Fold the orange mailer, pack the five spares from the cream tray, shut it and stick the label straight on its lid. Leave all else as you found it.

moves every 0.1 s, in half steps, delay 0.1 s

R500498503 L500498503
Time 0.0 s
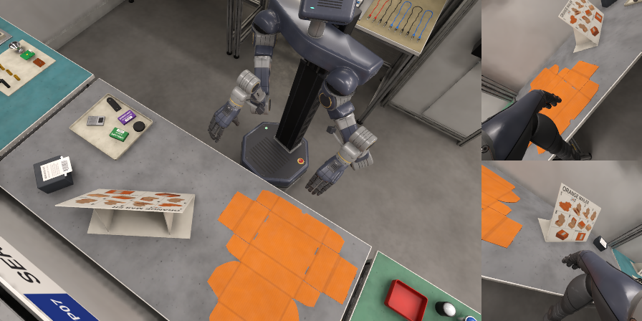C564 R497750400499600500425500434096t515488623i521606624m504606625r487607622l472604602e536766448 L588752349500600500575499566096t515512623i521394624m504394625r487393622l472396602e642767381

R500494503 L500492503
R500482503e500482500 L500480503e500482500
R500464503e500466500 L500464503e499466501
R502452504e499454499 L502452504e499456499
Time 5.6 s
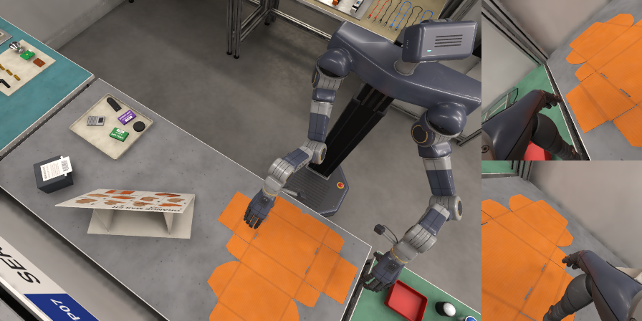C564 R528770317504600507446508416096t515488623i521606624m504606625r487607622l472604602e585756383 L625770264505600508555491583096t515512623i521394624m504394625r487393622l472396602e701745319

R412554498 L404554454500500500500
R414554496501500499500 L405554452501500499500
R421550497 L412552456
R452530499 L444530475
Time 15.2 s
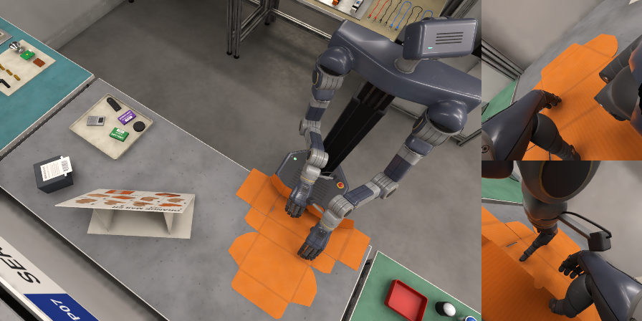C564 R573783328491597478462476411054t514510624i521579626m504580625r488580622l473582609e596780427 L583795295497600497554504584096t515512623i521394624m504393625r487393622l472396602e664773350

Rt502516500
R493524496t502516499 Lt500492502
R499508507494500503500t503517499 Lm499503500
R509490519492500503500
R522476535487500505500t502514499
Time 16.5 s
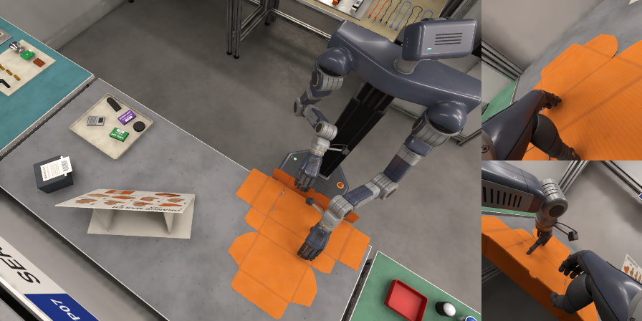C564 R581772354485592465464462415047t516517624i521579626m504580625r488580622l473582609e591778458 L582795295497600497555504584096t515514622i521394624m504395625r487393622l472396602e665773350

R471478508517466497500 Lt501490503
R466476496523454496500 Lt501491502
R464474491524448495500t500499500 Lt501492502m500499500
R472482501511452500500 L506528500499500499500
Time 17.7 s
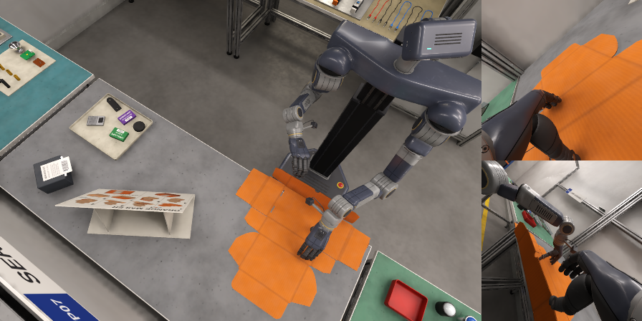C564 R573770367491578438535444425050t515514625i521579626m504580625r488580622l473582609e604768479 L582795295498600497555504584096t515515622i521394624m504394625r487393622l472396602e664773350

R498508511486494506500
Lt501493501
Lt501494501
hold
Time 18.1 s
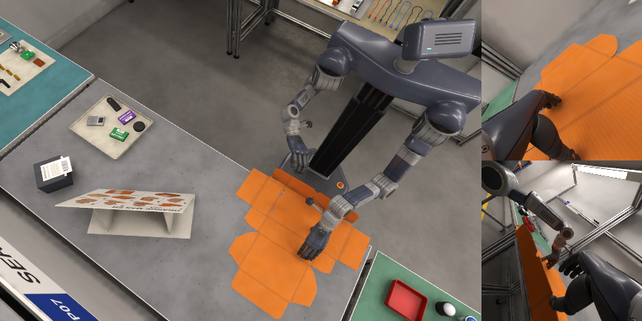C564 R573771369491573433539440430050t515514625i521579626m504580625r488580622l473582609e605766482 L582795295498600497555503584096t515514622i521394624m504392625r487393622l472396602e664773350

hold
Lm500500499
R498502493
hold
Lm500501500
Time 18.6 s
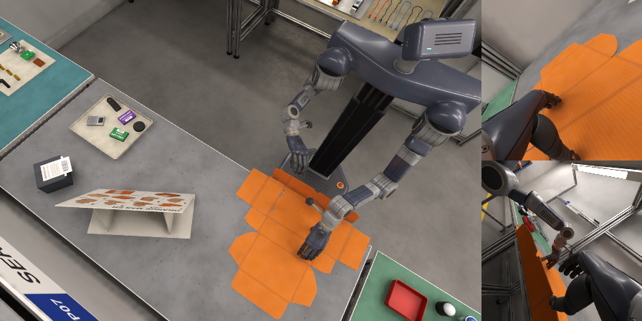C564 R573771368491573433539440430050t515514625i521579626m504580625r488580622l473582609e605766481 L582795295498600498555503584096t515514622i521394624m504392624r487393622l472396602e664773350

R500500497 Lm500501501
hold
hold
Lm500502501
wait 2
Lt500494501m500502501
hold
Lm500503501
hold
Lm500503502
hold
Lm500504502
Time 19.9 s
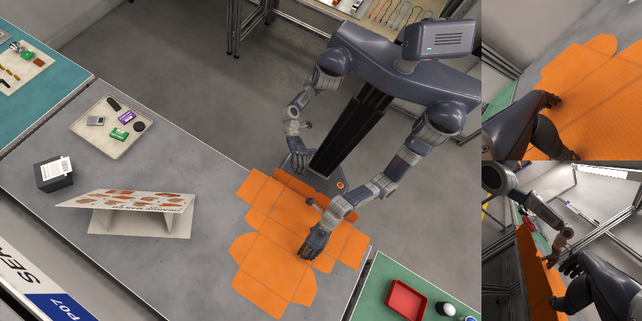C564 R573771368491573433539440430050t515514625i521579626m504580625r488580622l473582609e605766481 L582795295498600497555503584096t515514621i521394624m504393625r487393622l472396602e664773350

hold
Lm500504501
Lm500504500
hold
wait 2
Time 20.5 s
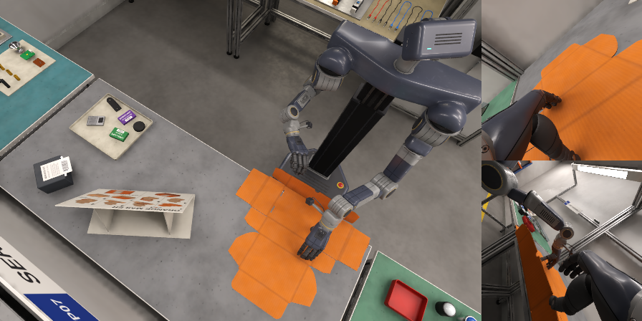C564 R573771368491573433539440430050t515514625i521579626m504580625r488580622l473582609e605766481 L582795295498600497555503584096t515514621i521394624m504393625r487393622l472396602e664773350

hold
Lm500505501
hold
hold
hold
hold
hold
hold
Lm500506501
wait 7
Lm500507502
hold
hold
hold
Lm500507501
hold
hold
hold
hold
Lt499493502
hold
hold
hold
hold
hold
hold
Lt500492502
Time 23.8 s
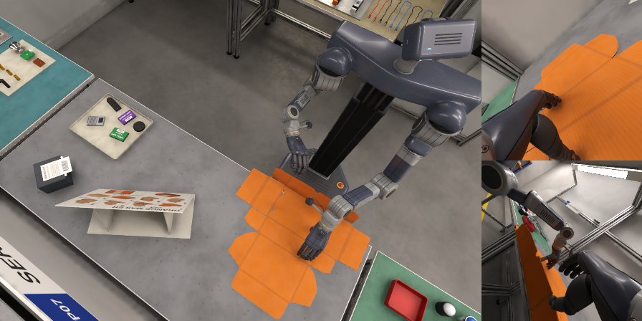C564 R573771368491573433539440430050t515514625i521579626m504580625r488580622l473582609e605766481 L582795295498600497555504584096t515515622i521394624m504394625r487393622l472396602e664773350

hold
hold
Lt500493501m500505501
hold
hold
hold
hold
hold
Lm501506501
hold
hold
hold
hold
hold
Lm500506501
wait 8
Lt499493502
hold
Lm500506502
hold
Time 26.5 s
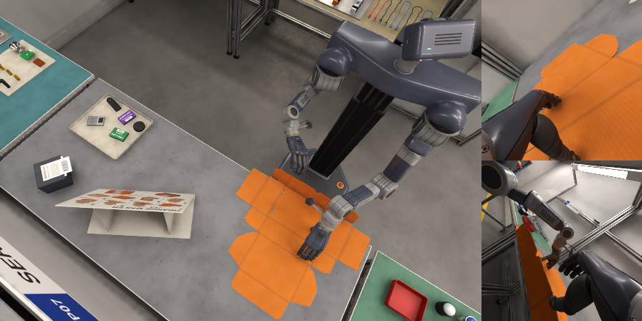C564 R573771368491573433539440430050t515514625i521579626m504580625r488580622l473582609e605766481 L582795295498600497555504584096t515515621i521394624m504394625r487393622l472396602e664773350

hold
Lm500505501
hold
hold
hold
Lm500505501
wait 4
Lm501504500
hold
hold
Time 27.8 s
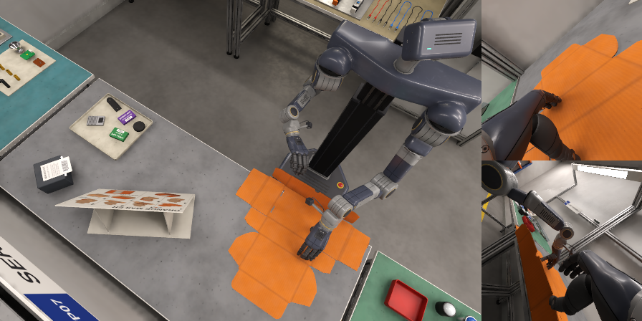C564 R573771368491573433539440430050t515514625i521579626m504580625r488580622l473582609e605766481 L582795295498600497555504584096t515515622i521394624m504394625r487393622l472396602e664773350

hold
Lm500504501
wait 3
Lm500504502
hold
hold
Lt500494501
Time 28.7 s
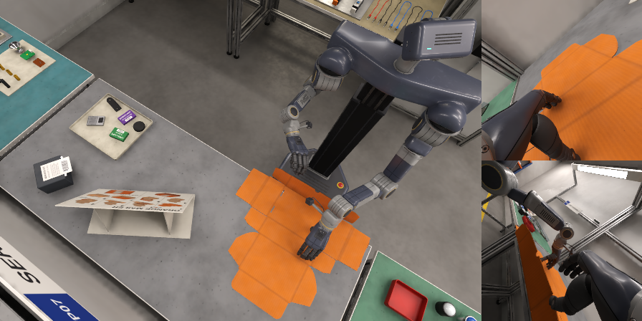C564 R573771368491573433539440430050t515514625i521579626m504580625r488580622l473582609e605766481 L582795295498600497555504584096t515514622i521394624m504394626r487393622l472396602e664773350

hold
hold
hold
Lt500493501
Lt500494501
Lm500504500
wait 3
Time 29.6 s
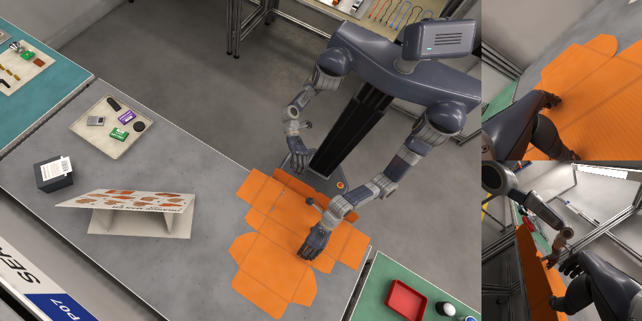C564 R573771368491573433539440430050t515514625i521579626m504580625r488580622l473582609e605766481 L582795295498600497555504584096t515515621i521394624m504394625r487393622l472396602e664773350

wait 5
Lm500504501
hold
Lm500504502
hold
hold
hold
hold
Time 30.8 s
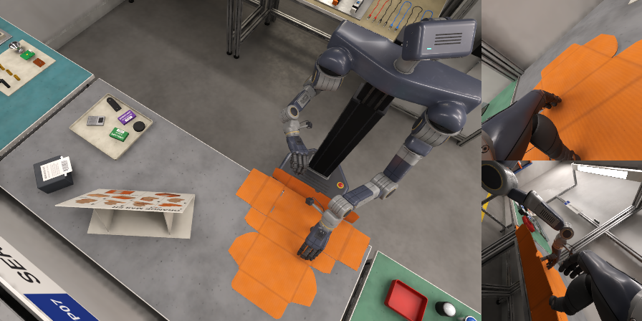C564 R573771368491573433539440430050t515514625i521579626m504580625r488580622l473582609e605766481 L582795295498600497555504584096t515514621i521394624m504394626r487393622l472396602e664773350

hold
hold
Lm500504500
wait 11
Lm500504502
hold
hold
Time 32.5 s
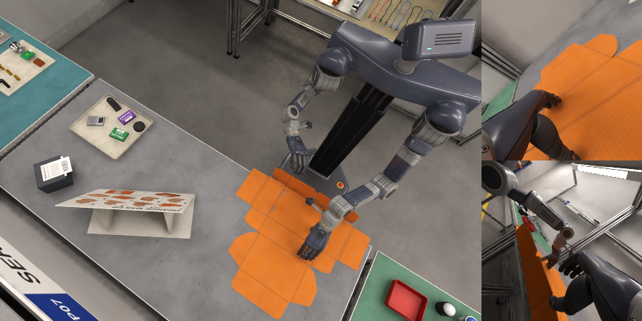C564 R573771368491573433539440430050t515514625i521579626m504580625r488580622l473582609e605766481 L582795295498600497555504584096t515514621i521394624m504394626r487393622l472396602e664773350

hold
hold
hold
hold
Lm501504500
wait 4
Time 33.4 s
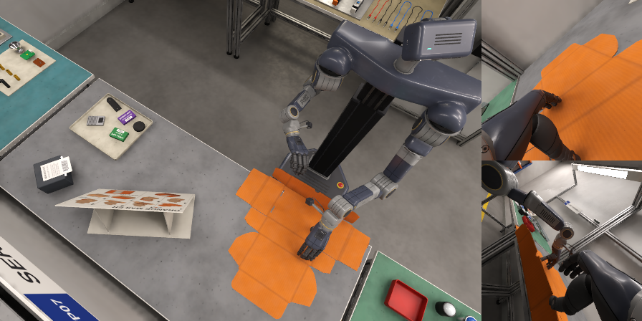C564 R573771368491573433539440430050t515514625i521579626m504580625r488580622l473582609e605766481 L582795295498600497555504584096t515514621i521394624m504394625r487393622l472396602e664773350

Lm500504501
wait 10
Lm500503502
hold
hold
hold
hold
Lm499503500
hold
hold
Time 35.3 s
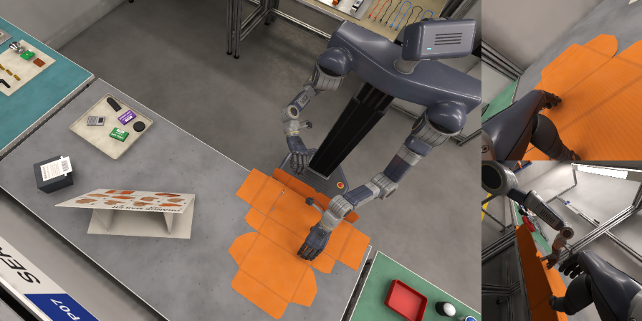C564 R573771368491573433539440430050t515514625i521579626m504580625r488580622l473582609e605766481 L582795295498600497555504584096t515514621i521394624m504394625r487393622l472396602e664773350

hold
Lm500503501
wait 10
Lm501503501
hold
hold
hold
hold
hold
hold
hold
hold
Lm500503500
hold
hold
hold
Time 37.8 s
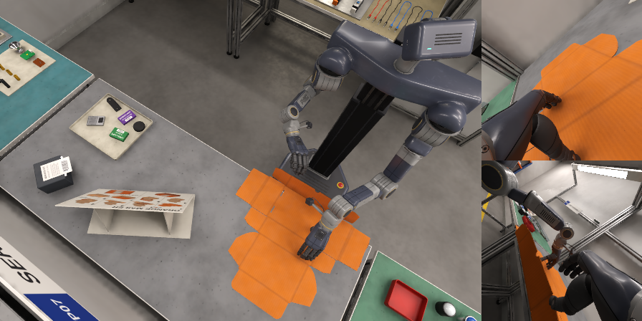C564 R573771368491573433539440430050t515514625i521579626m504580625r488580622l473582609e605766481 L582795295498600497555503584096t515514622i521394624m504394625r487393622l472396602e664773350

Lm500503501
hold
hold
hold
hold
hold
Lm500503502
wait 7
Lm499503500
hold
hold
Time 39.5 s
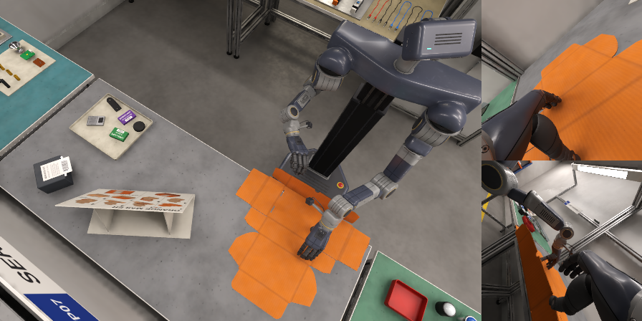C564 R573771368491573433539440430050t515514625i521579626m504580625r488580622l473582609e605766481 L582795295498600497555504584096t515514622i521394624m504394626r487393622l472396602e664773350

hold
Lm500503501
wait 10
Lm501503501
hold
hold
R491518495497500503500t500493500i500508500m500507500r500507500l500507500 L512496514503498497500e508502500
R481540488496498504500t500484500i500516500m500515500r500516500l500514498 L521470530507498496500
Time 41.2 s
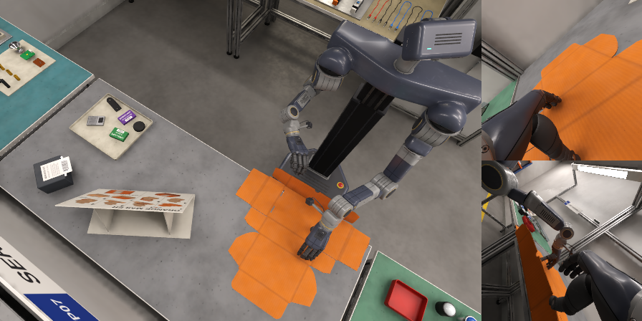C564 R573771368491573433539440430050t515514625i521579626m504580625r488580622l473582609e605766481 L583795296499600498555503584096t515512622i521394624m505392625r487393622l472396602e664773350

R469562477t500477499i500520500m500523500r500520500l499519494 L531466548t500499501
R465572473t500480498i500519498m500520500r500518500l500515494 L545482569500500500500t500503500m499499499
R480548484 L554494580m499498499
R496516496t500495499r500507500 L551498575
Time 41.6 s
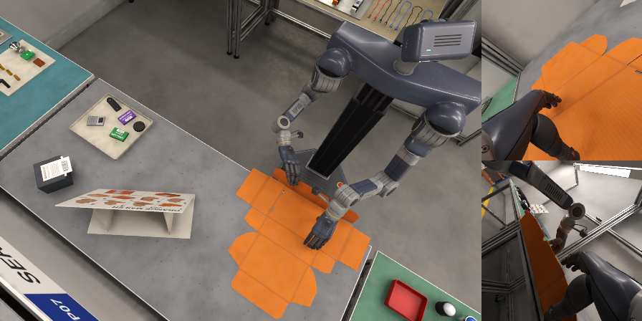C564 R566785362490572431540440431096t515491624i521602625m504604626r487602622l472602604e604770476 L590790307500600500554500584096t515510623i521394624m504396626r487393622l472396602e668775354

L533508547t500501500m500498500
R501500501500500500500l499502499 L515518519
L506524505
R497500497 L503524503
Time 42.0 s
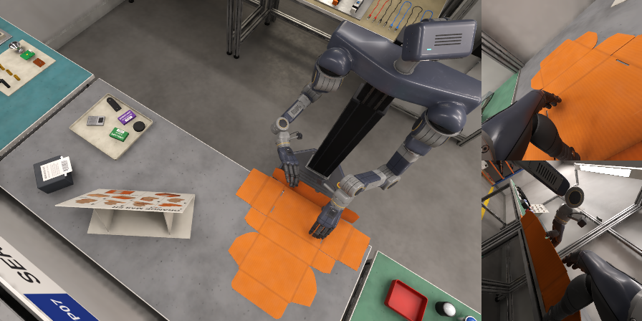C564 R565785362490572431540440431096t515488623i521605624m504606626r487607622l472604603e603771474 L596794316500600500554500584096t515512623i521394624m504393625r487393622l472396602e675779364

R481494485 L503514503
R465490470503498500500
R463486452510494498500 L501506501
R474482443515490495500 Lm500502500
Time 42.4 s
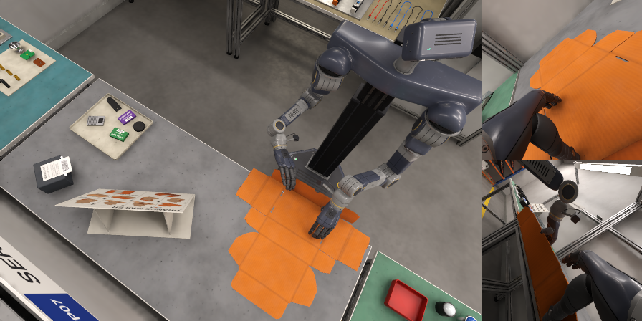C564 R559784356492574433542442430096t516487623i521605624m504606626r487607622l472604602e600777461 L596795316500600499554501584096t515512623i521394624m504392625r487393622l472396602e676779365

R488482440517488494500 Lm500502501
R503484438518488495500
R516488439518488495500 Lm500503501
R529490442517486494500t499503501
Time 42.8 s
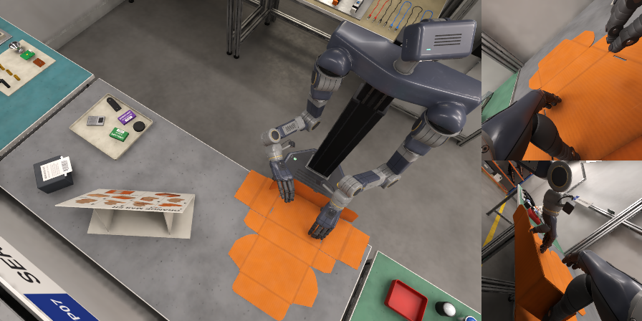C564 R558781344501582442545448427096t516486622i521605624m504606626r487607622l472604602e598781439 L596795316499600499554501584096t515512623i521394624m504392625r487393622l472396602e676779365

R539494449517486494500t498503501
R547498459517488494500t499503501 Lm500504501
R554502471515488492500t499503501
R557506482515488492500t500502501e508494477
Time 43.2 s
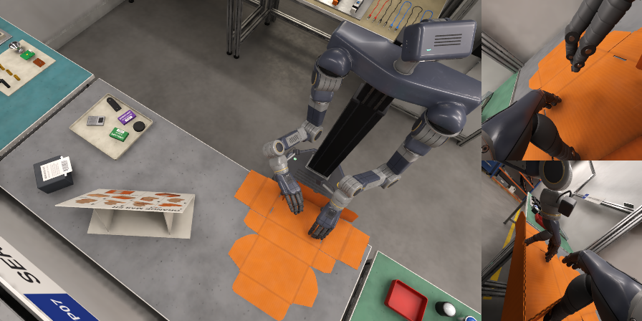C564 R569781334512589455550456426096t514488623i521605624m504606626r487607622l472604602e597779421 L596795316499600499554501584096t515512623i521394624m504392625r487393622l472396602e676779365

R554508492514488494500
R550510502512488492500t501501500 Lm500505502
R549514512512490492500
R542514517511490494500t502500500
